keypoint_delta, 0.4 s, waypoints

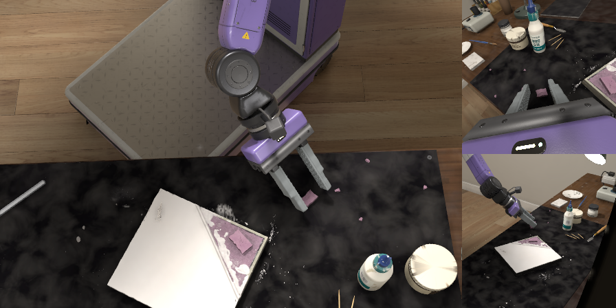R 93 984 346, 49 68 -54, -74 0 -67, 46. Camera 1017, -4 92 39, 100 5 0

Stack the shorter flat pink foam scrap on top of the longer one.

R497514498498500500508500505
